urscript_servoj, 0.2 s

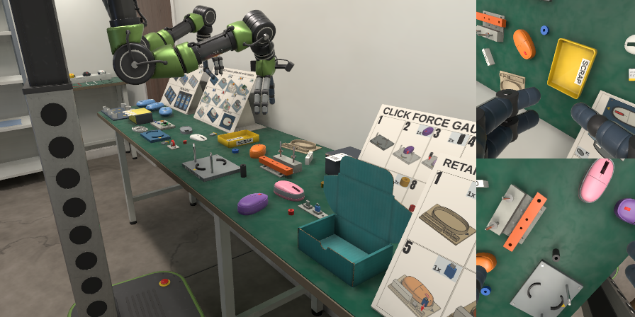R joints 8 -4 112 32 -83 127, 474 -220 250, 0 -2 -100, -68 -73 2, 126, tips 0 -73 146, 12 71 146, -12 71 146. L joints 14 9 104 -12 -112 -94, 508 285 288, 13 -46 -88, -23 85 -48, 28, tips 0 23 145, 12 -22 146, -12 -22 146. Torso joints 844. Base. Camera -81 -1226 505, 38 86 -35, 90 -42 -5
servoj([0.1455, -0.0744, 1.9469, 0.5499, -1.4530, 2.2240]) # right
rq_move(0) # right
set_thumb([0.000, -0.073, 0.146]) # right
set_index([0.012, 0.071, 0.146]) # right
set_middle([-0.012, 0.071, 0.146]) # right
servoj([0.2476, 0.1540, 1.8180, -0.2128, -1.9576, -1.6343]) # left
rq_move(199) # left
set_thumb([0.000, 0.023, 0.145]) # left
set_index([0.012, -0.022, 0.146]) # left
set_middle([-0.012, -0.022, 0.146]) # left
set_torso([0.844])
set_base([0.000, 0.000, 0.0000])

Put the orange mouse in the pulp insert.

servoj([0.1506, -0.0734, 1.9447, 0.5528, -1.4541, 2.2203]) # right
set_thumb([0.000, -0.073, 0.145]) # right
set_index([0.012, 0.072, 0.146]) # right
set_middle([-0.012, 0.072, 0.146]) # right
servoj([0.2435, 0.1541, 1.8189, -0.2136, -1.9595, -1.6312]) # left
set_index([0.012, -0.022, 0.147]) # left
set_middle([-0.012, -0.022, 0.147]) # left
set_base([-0.008, 0.045, 0.0286])
